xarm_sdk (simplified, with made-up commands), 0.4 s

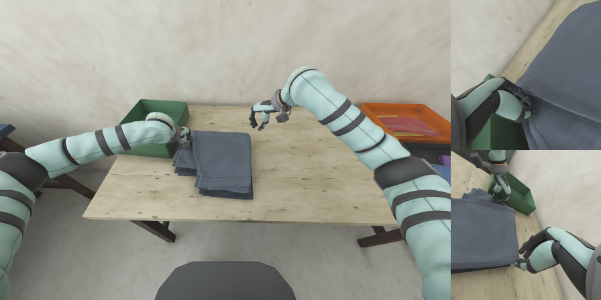R 571 -113 967, 0 0 -100, 70 71 0, 10, tips 13 28 105, 18 51 105, 4 51 105. L 583 159 854, 0 0 -100, -98 20 0, 2, tips 13 -32 104, 18 -47 105, 3 -47 105. Base. Head 0 40. Camera 169 0 1320, 64 0 -77, 0 -100 0
right.set_servo_cartesian([571.4, -113.3, 966.5, -179.9, -0.2, 135.3])
right.set_gripper_position(110)
right.move_thumb(12.7, 28.0, 104.8)
right.move_index(18.0, 50.9, 105.2)
right.move_middle(3.6, 51.1, 104.9)
left.set_servo_cartesian([583.2, 159.1, 853.7, -180.0, 0.2, -101.7])
left.set_gripper_position(23)
left.move_thumb(12.9, -32.0, 104.2)
left.move_index(17.6, -46.9, 104.9)
left.move_middle(3.5, -46.8, 105.1)
base.move(0.0, 0.0, 0.0)
head.move(0.0, 40.0)

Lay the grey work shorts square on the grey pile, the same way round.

right.set_servo_cartesian([571.5, -113.3, 966.5, -179.9, -0.2, 135.3])
right.set_gripper_position(111)
right.move_thumb(13.2, 28.0, 104.1)
right.move_index(18.0, 50.8, 105.3)
right.move_middle(3.5, 50.9, 104.9)
left.set_servo_cartesian([583.2, 158.5, 851.9, -180.0, 0.2, -101.7])
left.set_gripper_position(36)
left.move_thumb(13.1, -31.5, 104.2)
left.move_index(17.7, -47.3, 105.0)
left.move_middle(3.5, -47.1, 105.5)
